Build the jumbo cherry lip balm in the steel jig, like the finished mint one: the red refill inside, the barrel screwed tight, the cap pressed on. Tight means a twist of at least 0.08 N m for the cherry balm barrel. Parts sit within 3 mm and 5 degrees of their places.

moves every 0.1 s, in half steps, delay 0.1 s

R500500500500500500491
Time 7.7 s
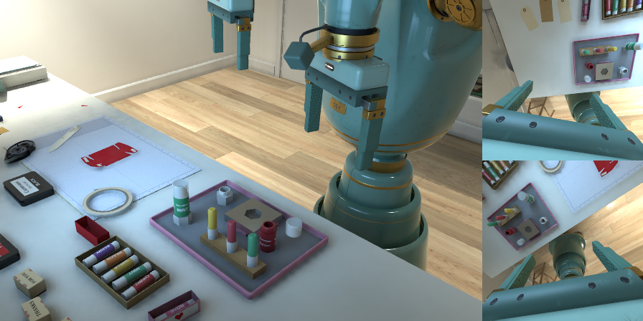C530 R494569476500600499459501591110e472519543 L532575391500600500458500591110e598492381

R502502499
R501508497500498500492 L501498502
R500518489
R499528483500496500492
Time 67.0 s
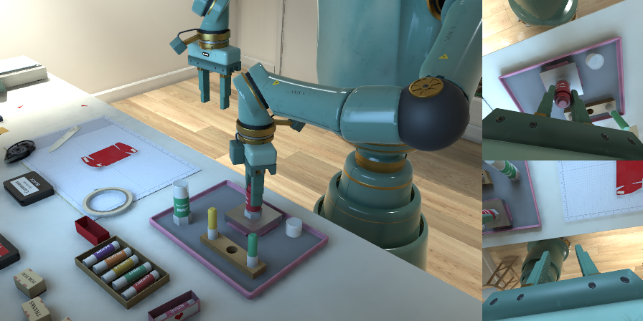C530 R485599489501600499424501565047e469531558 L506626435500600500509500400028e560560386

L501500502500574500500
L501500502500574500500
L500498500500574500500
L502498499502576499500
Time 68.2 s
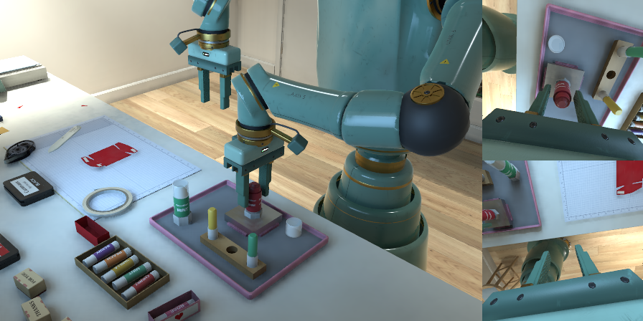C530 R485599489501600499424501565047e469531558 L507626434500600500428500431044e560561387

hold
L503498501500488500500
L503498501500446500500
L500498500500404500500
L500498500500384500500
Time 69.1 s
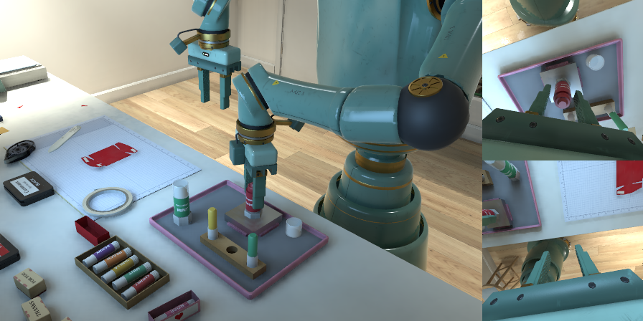C530 R485599489500600499424501565047e469531558 L506626435500600500536500407044e559559386

L501498502500380500500
L501500502500380500500
L500498500500382500500
L500498500500382500500
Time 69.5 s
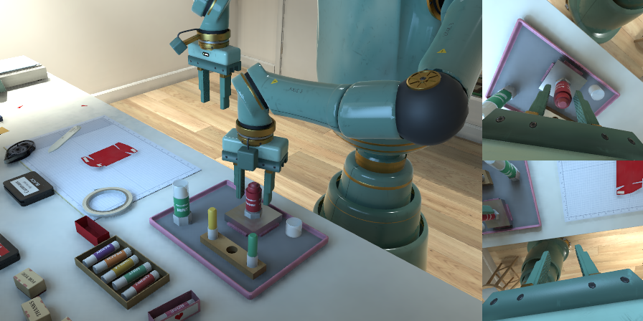C530 R485599489500600499424501565047e469531558 L506626434500600500598500481044e558556386

L501500502500382500500
L501500502500382500500
L502498499499394498500
L502498499500436500500
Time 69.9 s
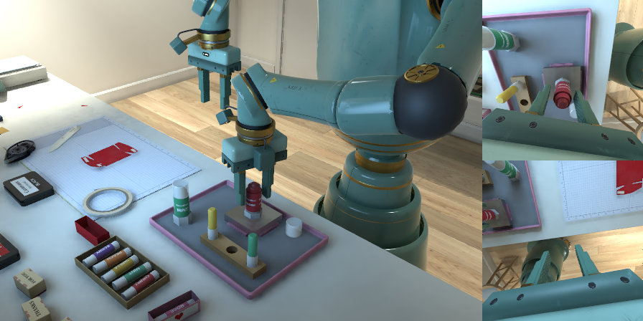C530 R485599489500600499424501565047e469531558 L506626434500600500583500555044e557555386

L501500502500478500500
hold
hold
L502498499
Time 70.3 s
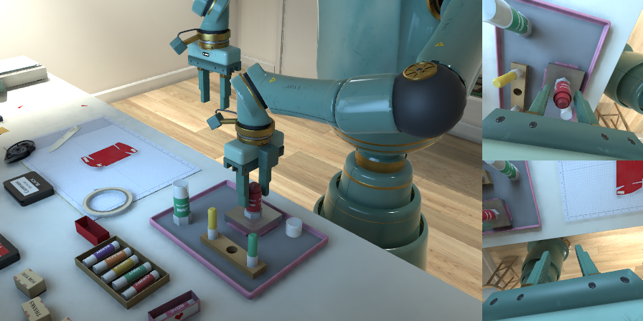C530 R485599489501600499424501565047e469531558 L506626434500600500572500570044e557554386

hold
hold
L500500500500500500494
hold
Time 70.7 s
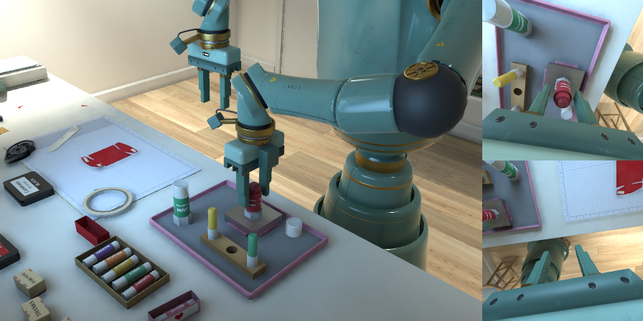C530 R485599489501600499424501565047e469531558 L506626434500600500572500570043e557554386

hold
L501498502500500500494
hold
L501498502500500500494
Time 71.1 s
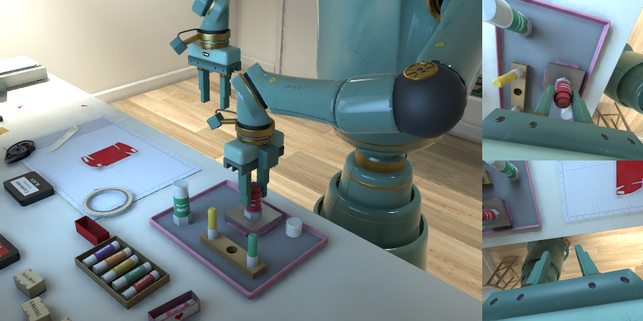C530 R485599489500600499424501565047e469531558 L506626434501600500572500570032e557554386

hold
L502500499500500500494
hold
hold
hold
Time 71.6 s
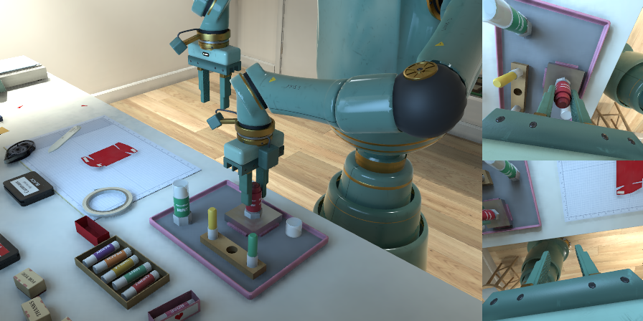C530 R485599489501600499424501565047e469531558 L506626434500600500572500570028e557554386

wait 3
L500500500500508500500
L500500500500538500500
L500500500500566500500
L500500500500576500500
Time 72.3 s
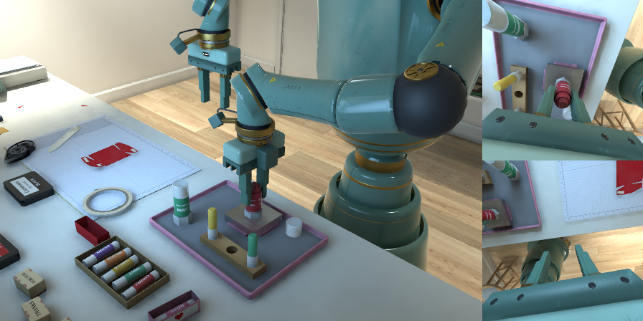C530 R485599489500600499424501565047e469531558 L506626434501600500584499555028e557555386

L501500502500578500500
L501500502500580500500
L501500502500578500500
L500500500501578502500
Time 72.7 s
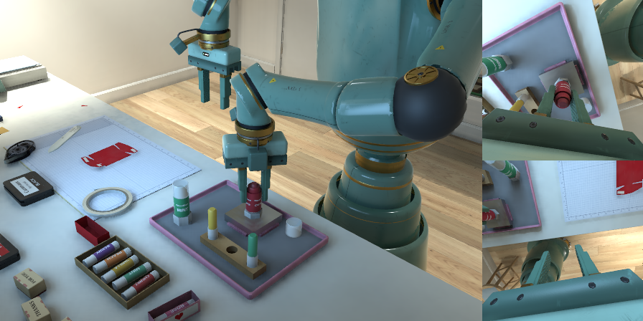C530 R485599489501600499424501565047e469531558 L506626434501600500600499498028e558556386

L500500500501580502500
L500500500500578500500
L501500502500578500500
L501500502500578500500
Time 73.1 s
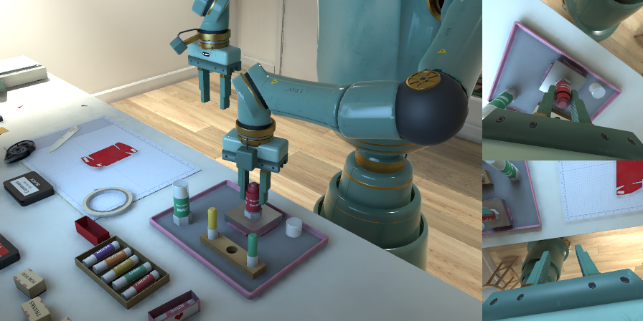C530 R485598489500600499424501565047e469531558 L506626435500600500586500449028e558557386

L501498502500578500500
L500498500502580499500
L500500500502580499500
L503500501501578502500
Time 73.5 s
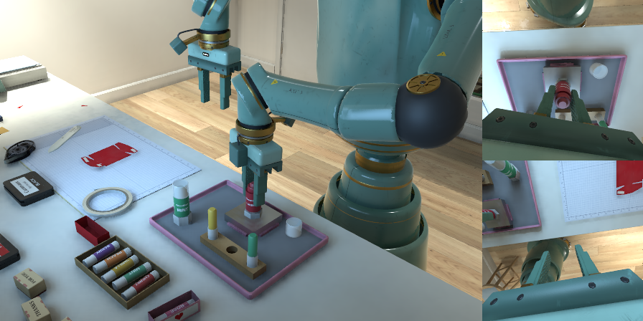C530 R485599489501600499424501565047e469531558 L506626435501600500542499409028e559558386

L503498501501578502500
L501500502500578500500
L501500502500578500500
L501500502500578500500
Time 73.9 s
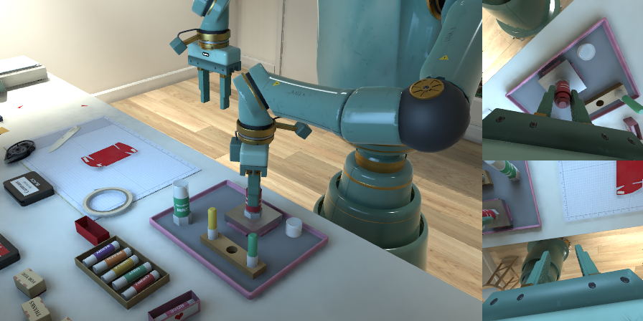C530 R485599489501600499424501565047e469531558 L507626434500600500483500401028e560560386

L500500500502580499500
L500498500502572499500
L501498502500542500500
hold
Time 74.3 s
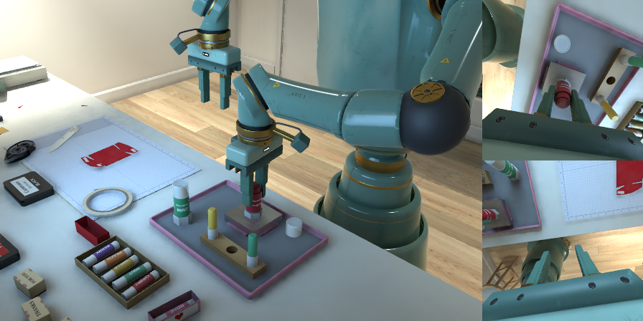C530 R485599489501600499424501565047e469531558 L507626434500600500432500426028e560561386

L501500502500502500500
hold
hold
L500500500500500500516
hold
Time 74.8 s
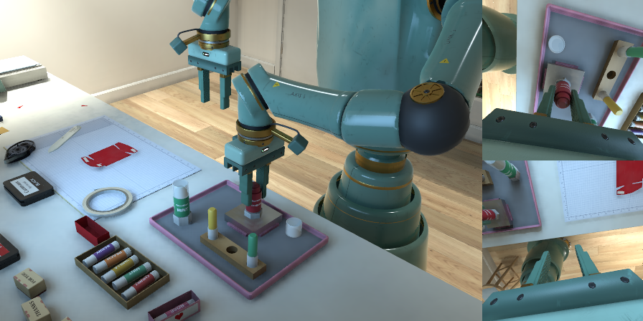C530 R485599489500600499424501565047e469531558 L507626434500600500428500431028e560561387

hold
hold
hold
L503498501500488500500
L503498501500446500500
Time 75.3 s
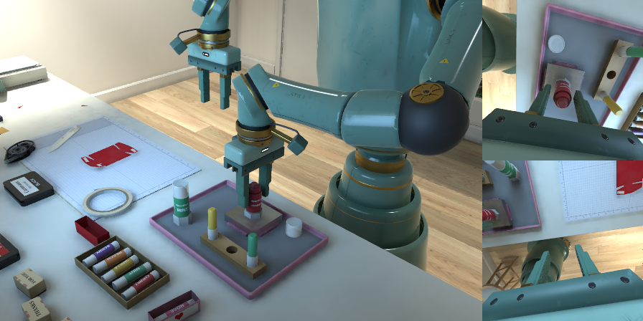C530 R485599489500600499424501565047e469531558 L507626434500600500429500430044e560561387

L500498500500404500500
L499498498500384500500
L500498500500380500500
L503500501498382501500
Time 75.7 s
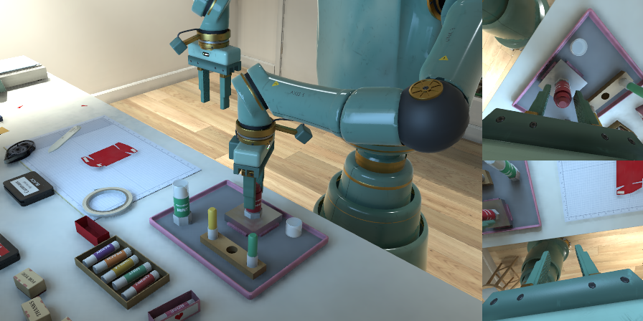C530 R485599489500600499424501565047e469531558 L506626434500600500492500400044e559559386

L502500499498382501500
L500498500500382500500
L501498502500382500500
L501500502500384500500
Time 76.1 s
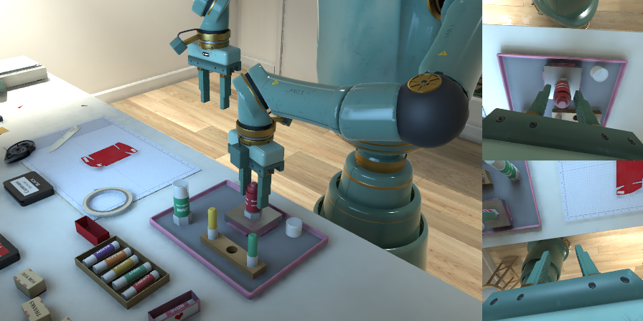C530 R485599489500600499424501565047e469531558 L506626435500600500573500432044e558557386

L500500500500382500500
L500498500500382500500
L500498500500382500500
L503498501500382500500
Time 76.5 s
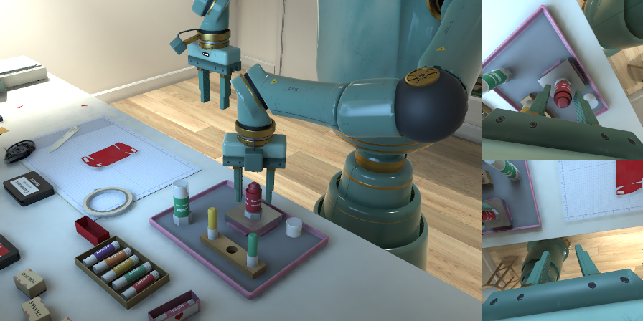C530 R485599489500600499424501565047e469531558 L506626434500600500600500503044e558556386

L503500501500392500500
L501500502500434500500
hold
L500498500
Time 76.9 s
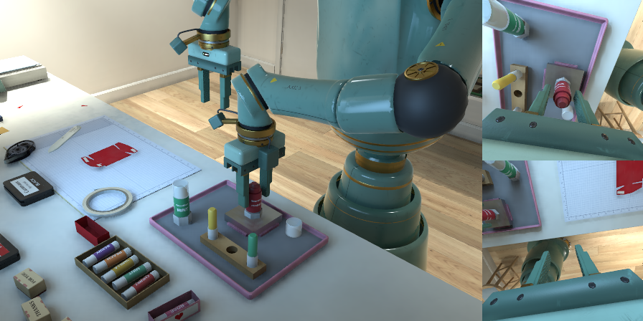C530 R485599489500600499424501565047e469531558 L506626434500600500573500569044e557554386

hold
hold
L502500499500500500494
hold
L500498500500500500494
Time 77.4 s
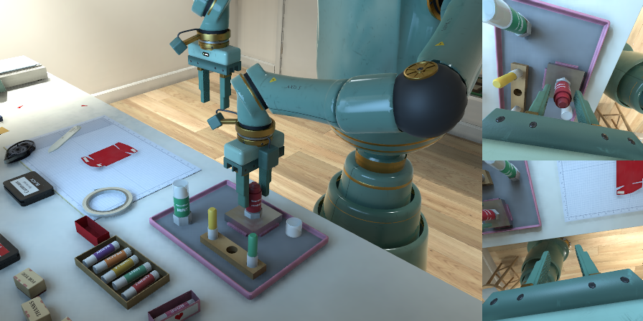C530 R485599489501600499424501565047e469531558 L506626434500600500572500569038e557554386

hold
L501500502500500500494
hold
L502500499500500500494
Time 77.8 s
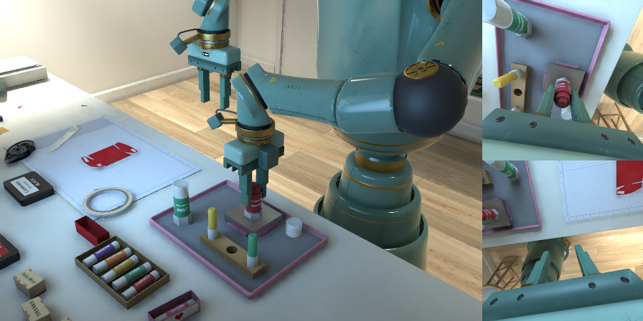C530 R485598489500600499424501565047e469531558 L506626434500600500572500569028e557554386

hold
hold
hold
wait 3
L501500502500508500500
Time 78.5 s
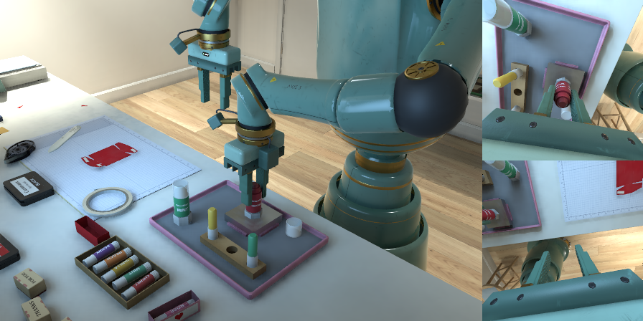C530 R485599489501600499424501565047e469531558 L506626434500600500572500569028e557554385

L500500500500536500500
L500500500500566500500
L500500500500576500500
L500500500500578500500
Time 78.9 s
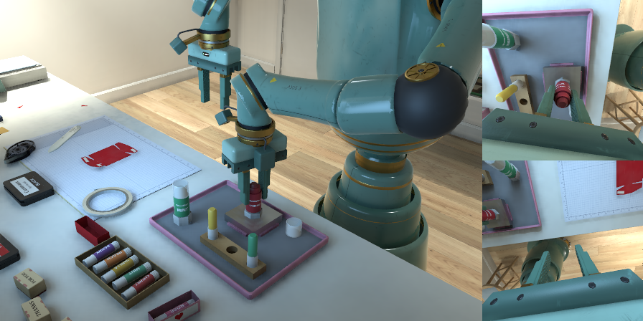C530 R485599489500600499424501565047e469531558 L506626434500600500591500541028e558555386

L501500502500578500500
L501500502500578500500
L501500502500580500500
L501500502500580500500
